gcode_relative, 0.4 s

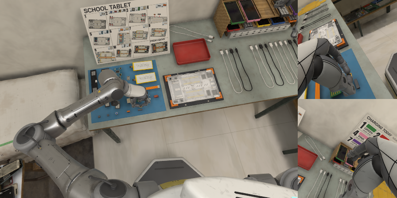R 592 -323 466, 0 0 -100, 100 0 0, 104, tips 9 -10 133, 25 112 135, 7 113 135, -11 113 131. L 477 166 47, -22 -3 -97, -13 99 0, 0, tips 18 -40 122, 19 -61 124, 7 -47 73, -11 -44 66. Base. Camera 159 132 956, 36 -1 -93, -6 -100 -1

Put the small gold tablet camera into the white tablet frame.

T1 G91 G1 X0.0 Y-0.7 Z-0.2
T2 G91 G1 X12.5 Y-94.6 Z-0.9 A1.4 B-0.8 C0.7 S0.0
